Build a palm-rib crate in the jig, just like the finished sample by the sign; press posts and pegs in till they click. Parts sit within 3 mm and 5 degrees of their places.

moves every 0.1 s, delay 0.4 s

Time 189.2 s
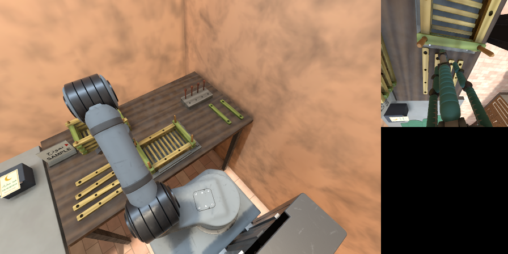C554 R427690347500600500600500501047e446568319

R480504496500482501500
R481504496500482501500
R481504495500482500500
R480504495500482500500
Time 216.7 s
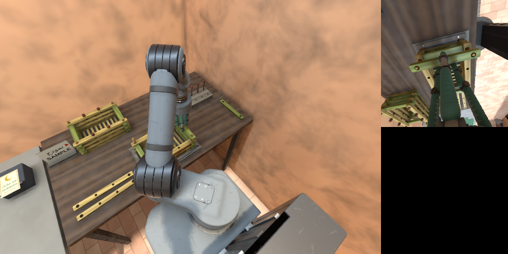C554 R490685388500600500592500460035e485566349

hold
R500501500500500500514
R500501500500500500512
hold
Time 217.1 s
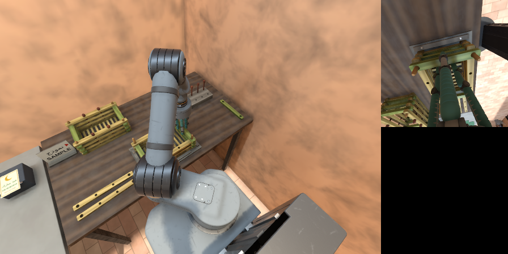C554 R490690388500600500592500461035e485570351

hold
R500496500
R500489500
R506482504
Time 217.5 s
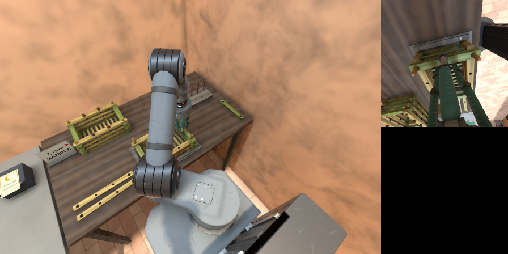C554 R490690388500600500592500461044e485570351

R516478510
R529484517e517498505
R538497523500500500500
R543507526
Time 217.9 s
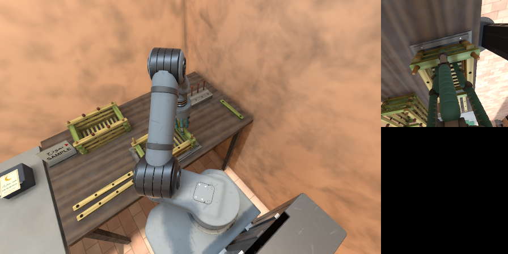C554 R490688388500600500592500461047e485569350

R545510527
R545510527501500500500
R545509527
R544508526
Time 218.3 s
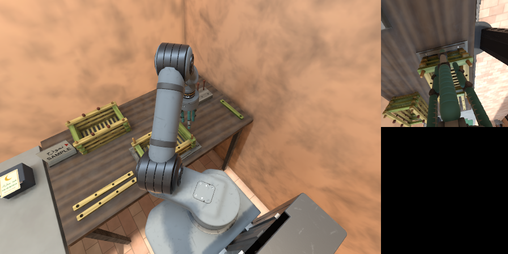C554 R501682394500600500592500461047e492567353

R544509526502499500500
R545509527
R545509527
R544509527
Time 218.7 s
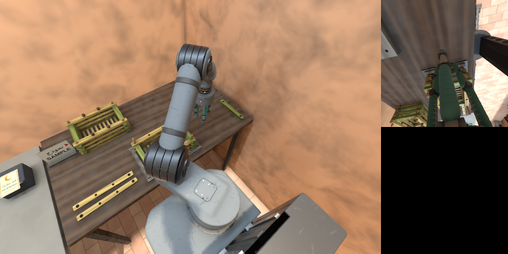C554 R520686406500600500592500461047e505574363

R544509526502500499500
R544509527
R544508527
R543509526
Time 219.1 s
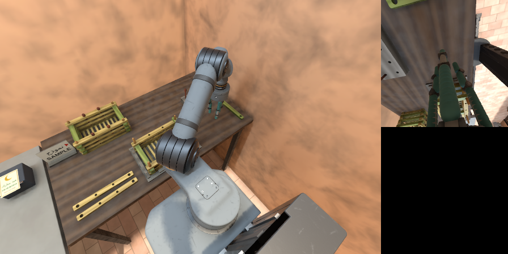C554 R539690417500600501592500462047e519582372

R542509525502500500500
R532510520
R518512511
R506511506
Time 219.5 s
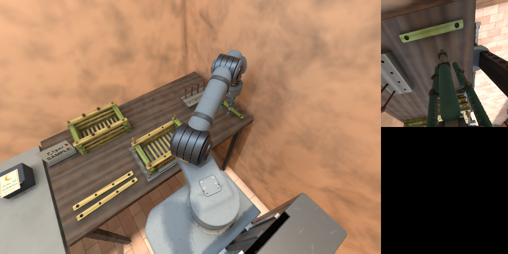C554 R558693429501600501592500462047e534593381

hold
hold
hold
hold
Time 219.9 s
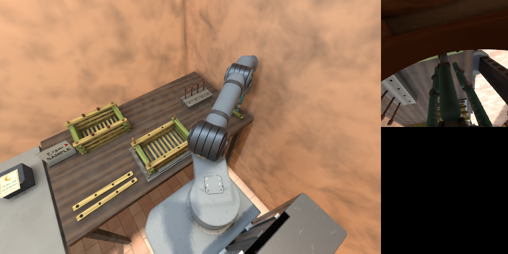C554 R571698436501600502592500462047e545605385

hold
R499505499
R499511498
R499514498500501500500
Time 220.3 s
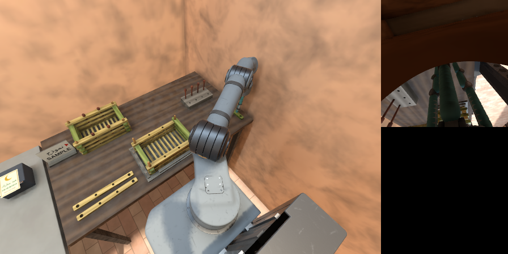C554 R572699437501600503592500462047e546606385

R500514499
R500513499
R500512500
R500511500
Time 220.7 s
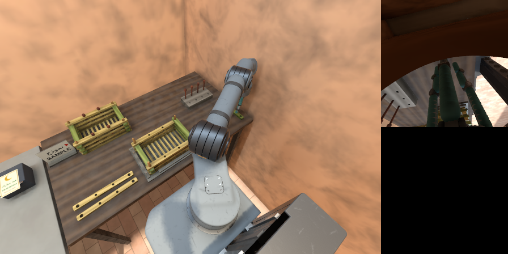C554 R572702437501600503592500462047e546607385

R500509500
R500505500
hold
R500500500
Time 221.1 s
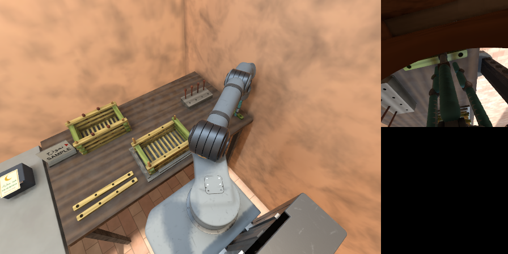C554 R571707436501600503592500461047e546611385

hold
R499500500500500500460
R500500500500500500460
R500500500500500500460
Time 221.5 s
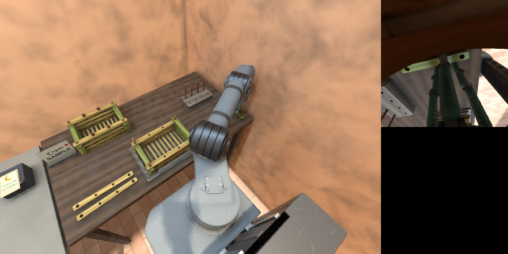C554 R572710436501600503592500461047e547613385

R500500500500500500461
hold
hold
hold
hold
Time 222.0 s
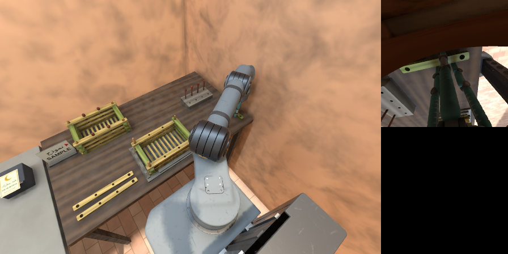C554 R571710436501600503592500461037e546613385

R500499500
R500492500
R500481500e496487497
R496467497
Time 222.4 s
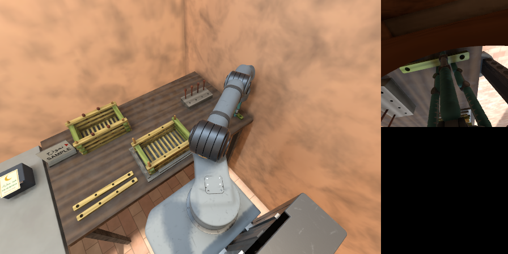C554 R571710436501600503592500461036e546612385

R489458492
R475463482
R462476473
R455485468
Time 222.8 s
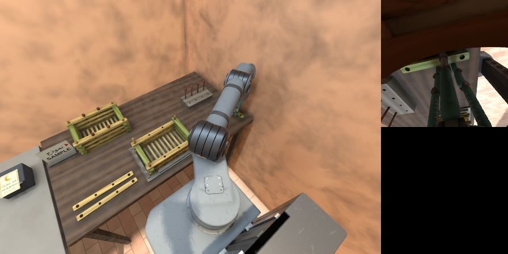C554 R571706436501600504592500461035e546610385

R454488467
R455488467
R455489467498500501500
R454489467
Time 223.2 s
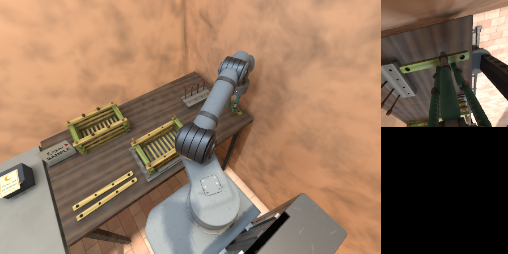C554 R562692429501600505592501461035e536592379

R453489467e465478474
R454489467e466481474
R454489466
R455489467
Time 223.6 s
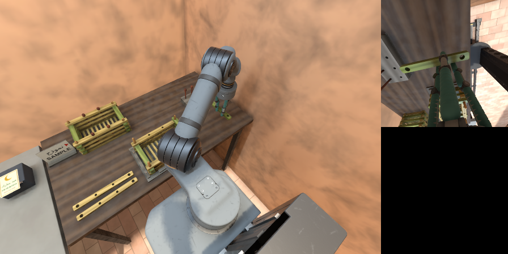C554 R543686416501600504592501461035e520579369

R454489468
R454489468498500501500
R454489467
R455489467
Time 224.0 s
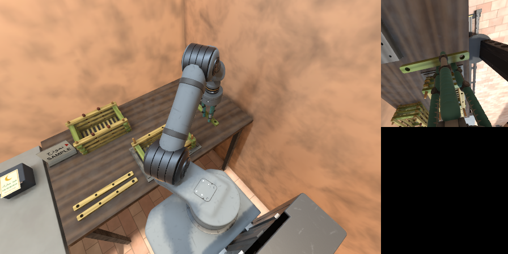C554 R524682402501600504592501461035e506570357

R455489468
R455489468
R455489468
R455489468499500501500
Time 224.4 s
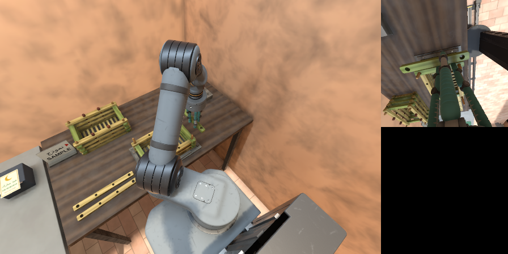C554 R504677388500600503592501461035e493562345

R455489467
R455489467
R454489468
R455490468e480495468
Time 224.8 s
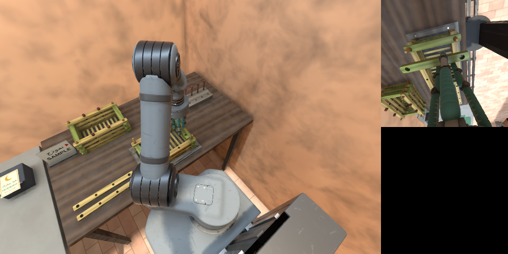C554 R485672374500600503592501461035e482555332

R456493469499500501500
R461506472
R468520478
R481525487
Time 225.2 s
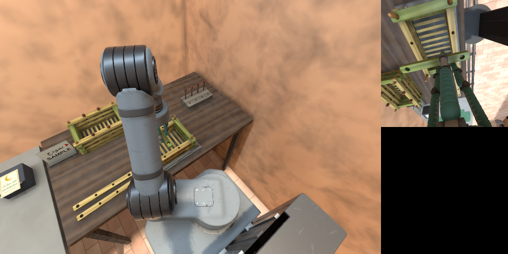C554 R465668360500600503592501461035e472550318

R493521496
R500511500
R501503500
hold
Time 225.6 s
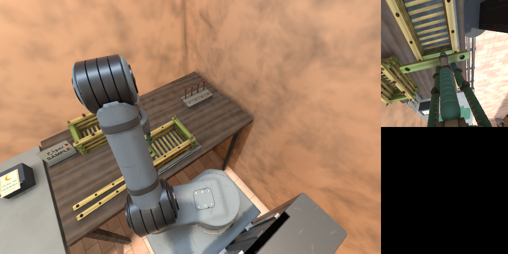C554 R449670348500600502592501461035e463551311

hold
hold
hold
R495502496
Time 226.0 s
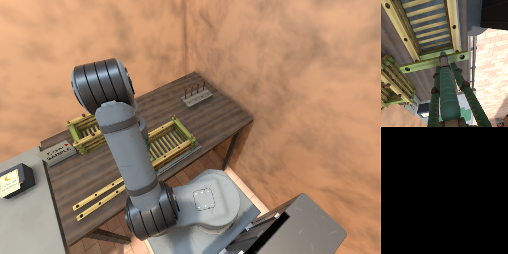C554 R447675347499600502592502461035e461554312

R491505492
R493507493
R498508497
R500511501
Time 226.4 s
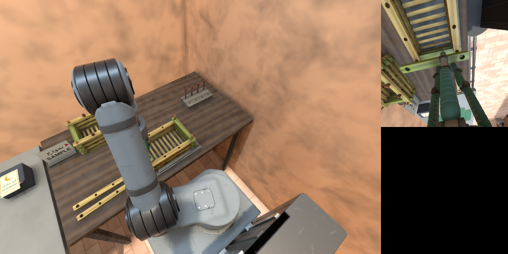C554 R447675347499600502592502461035e461554312

R500515501
R500520500
R500524499
R500519500
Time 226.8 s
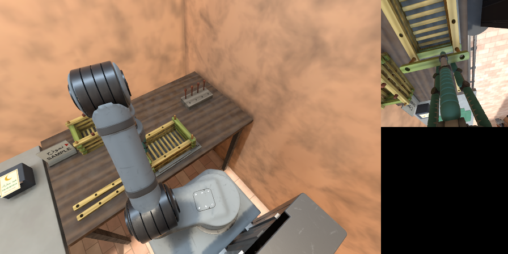C554 R444678344499600502592502461035e460556313

R500511500
R500504500
hold
hold
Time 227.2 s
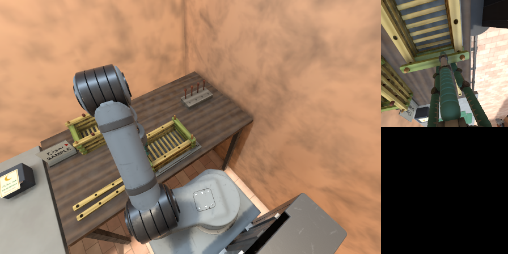C554 R444686344499600502592502461035e457561317

R500501500500500500515
R500501500500500500511
hold
hold
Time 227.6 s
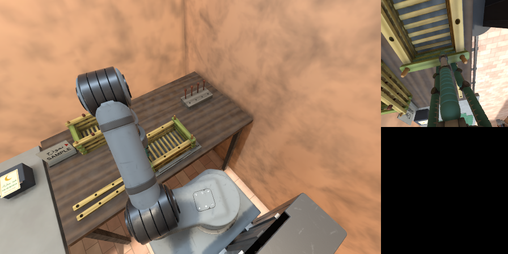C554 R444689345499600502592502461035e456563319

hold
hold
R500496500
R500488500
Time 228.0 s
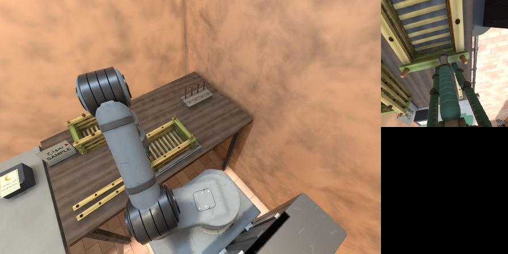C554 R444689344499600502592501461046e456563319

R498482498500498500500
R495479493500494500500
R491485489500489500500
R487495486500484500500
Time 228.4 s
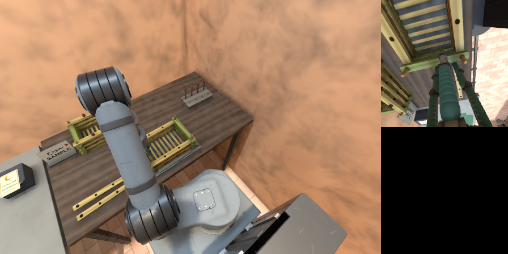C554 R444688344499600502592502461046e456563318

R486504484499482499500
R486507484499482499500
R485507484500482500500e490507490
R485507483500482500500
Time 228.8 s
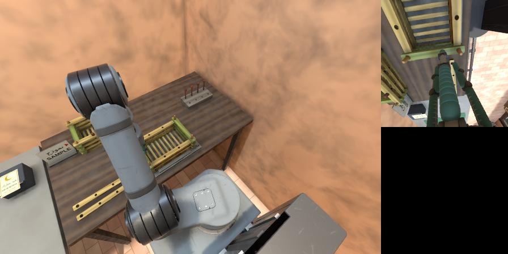C554 R442681341498600502596502472046e457557313

R486507482500482500500
R485507483500481500500
R485507484500481500500
R485507483500482500500
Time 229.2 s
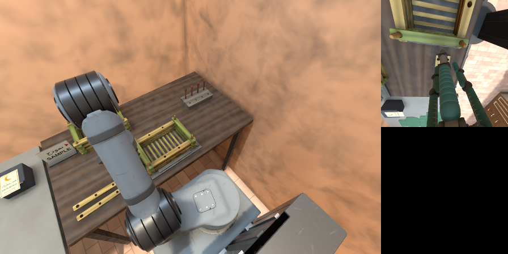C554 R435684334499600501600501499046e453559308

R485507483500482500500
R485507483499482500500
R486507483499482500500
R485507483500482500500
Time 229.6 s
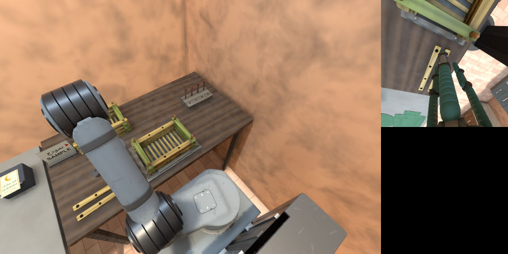C554 R429687327499600501596500527046e448561305

R485507483500481500500
R485507483500481500500
R485507484500482500500
R485507483499482500500
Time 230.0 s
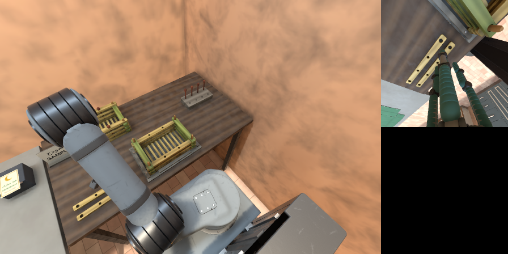C554 R423690319500600500586500551046e443563301

R486507482499482500500
R485506483500482501500
R486507484500482501500
R487507485500483500500
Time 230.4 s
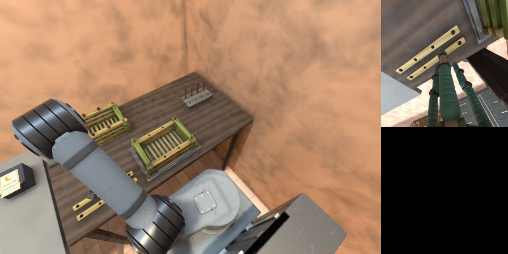C554 R416693312500600501568499573046e437566297

R490509489500487500500
R494511493499493500500
R497510497499497500500
hold
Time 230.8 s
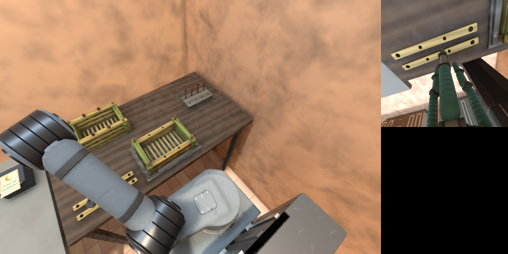C554 R410696305500600500546500589046e432568292

hold
hold
hold
hold
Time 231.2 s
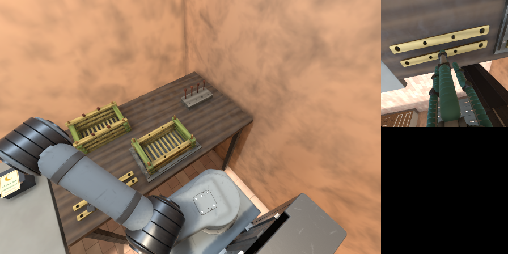C554 R408700302501600500537500593046e428572291

R500505500
R500511500
R500514500
R499514500501500501500
R500513500
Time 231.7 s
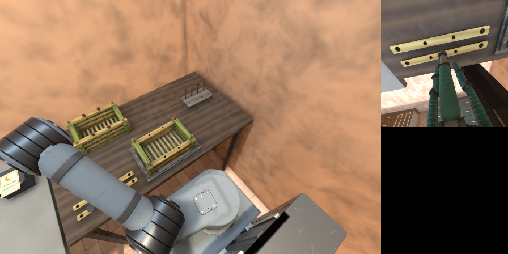C554 R408700302500600500537500593046e428572291

R500511500
R500510500
R500509500
R500505500
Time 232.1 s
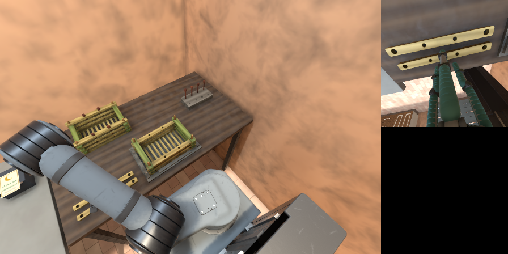C554 R408706302500600500537500593046e426576292

hold
hold
R500500500500500500460
R500500500500500500460
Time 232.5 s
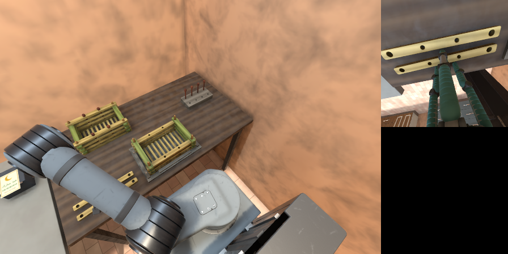C554 R408710302500600500537500593046e424580293

R500500500500500500460
R500500500500500500460
hold
hold
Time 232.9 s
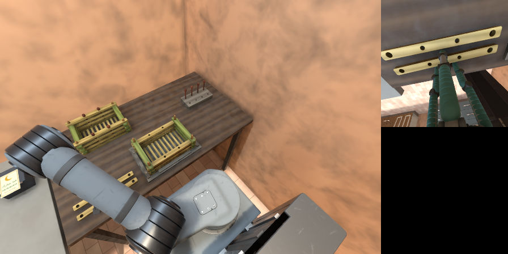C554 R408710302500600501537500593044e424581293

hold
hold
R500499500
R500493500
